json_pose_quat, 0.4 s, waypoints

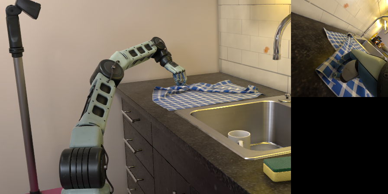R 834 511 926, 16 3 -99, 55 -83 6, 13, tips 13 25 104, 20 51 105, 5 51 105, -8 34 55, -18 33 50. Camera 120 -1283 1328, 28 93 -23, 95 -30 -6
{"arm": {"position": [0.834, 0.511, 0.926], "rotation": [0.009, 0.954, 0.290, 0.079], "gripper": 0.013, "thumb": [0.013, 0.025, 0.104], "index": [0.020, 0.051, 0.105], "middle": [0.005, 0.051, 0.105], "ring": [-0.008, 0.034, 0.055], "little": [-0.018, 0.033, 0.050]}}

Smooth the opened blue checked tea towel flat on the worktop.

{"arm": {"position": [0.831, 0.516, 0.926], "rotation": [0.016, 0.953, 0.291, 0.080], "gripper": 0.000, "thumb": [0.013, 0.032, 0.104], "index": [0.020, 0.042, 0.106], "middle": [0.005, 0.043, 0.105], "ring": [-0.009, 0.034, 0.055]}}
